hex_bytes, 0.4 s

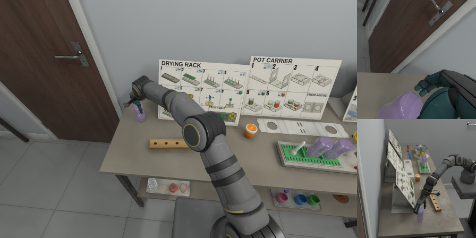R -199 574 562, 0 100 0, -54 0 84, 69, tips 12 -2 105, 17 80 105, 3 80 105. Base. Head 5 50. Camera 679, 0 77 64, 100 0 0

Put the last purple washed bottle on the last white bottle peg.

7F17FA865800800800253800800800800800800800800800800800800800800
